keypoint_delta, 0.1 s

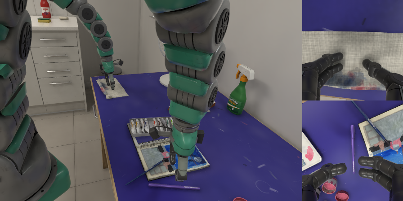R 98 418 366, 0 100 1, 2 -1 100, 19, tips 0 -19 129, 12 17 131, -12 18 131. L -187 480 982, 11 99 8, 40 3 -92, 36, tips 0 27 145, 12 -26 146, -12 -26 146. Camera 498, 3 50 87, 100 -7 0

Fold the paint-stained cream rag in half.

R500500500500500504500500495t500500500i500500500m500501500 L499503499502500496499500504t500500500i500500500m500500500
